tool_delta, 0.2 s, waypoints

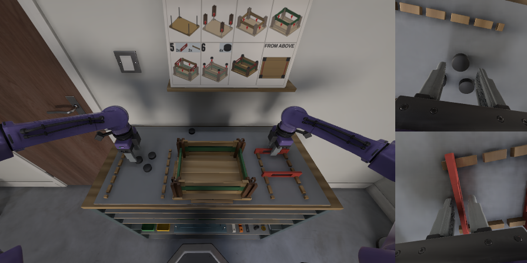R 356 556 405, 0 100 0, 0 0 -100, 26. L -276 524 364, 0 100 0, 1 0 100, 52. Base. Camera 591, 0 72 69, 100 0 0

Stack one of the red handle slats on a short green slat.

R499500499500500500474 L500500500 B500500500
